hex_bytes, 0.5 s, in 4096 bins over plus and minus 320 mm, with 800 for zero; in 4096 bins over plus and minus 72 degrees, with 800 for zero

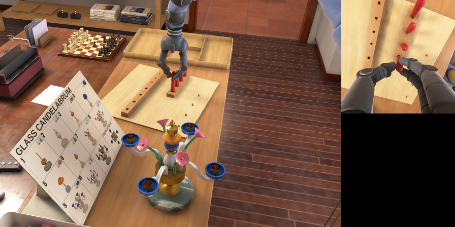R 31 747 1294, -1 100 0, 99 1 -15, 5, tips 0 -15 177, 15 12 178, -15 14 178. Base. Camera 861, 2 59 80, 100 -3 0

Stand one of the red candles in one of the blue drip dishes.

6437B165B8038027F2FEF800800800800800800800800800800800800
